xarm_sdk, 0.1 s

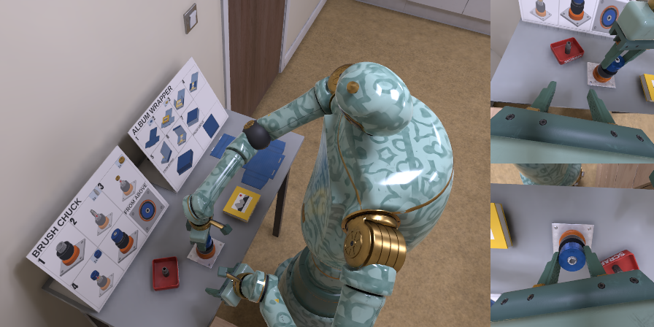R 446 25 879, -2 0 -100, 14 99 0, 43. L 393 171 912, 63 -33 -70, -47 -88 -1, 60. Base. Camera 298 652 2137, 2 -60 -80, -100 -4 1
right.set_servo_cartesian([445.9, 24.7, 879.0, 179.9, -0.9, 172.2])
right.set_gripper_position(332)
left.set_servo_cartesian([393.4, 171.2, 911.7, -179.4, -45.6, -28.8])
left.set_gripper_position(462)
base.move(0.0, 0.0, 0.0)

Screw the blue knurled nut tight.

right.set_servo_cartesian([445.3, 23.9, 878.5, 180.9, -0.5, 145.2])
right.set_gripper_position(255)
left.set_servo_cartesian([393.6, 171.1, 911.7, -179.3, -45.4, -28.9])
base.move(0.1, -0.1, 0.0)
